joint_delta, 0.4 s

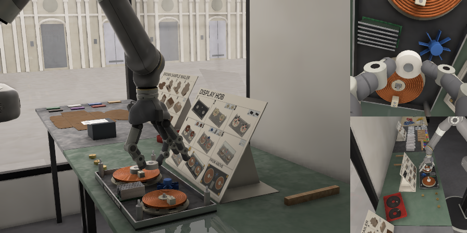R joints 14 37 -16 118 14 32 -60, 471 -221 960, 0 0 -100, 100 7 0, 34, tips 0 -30 175, 30 108 170, 0 27 177, -30 100 175. Torso joints 896. Base. Camera -5 -1200 1292, 49 85 -19, 86 -50 -4

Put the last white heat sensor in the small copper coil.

R574547474427514541480485t500513496i500500500m500479493r500500500
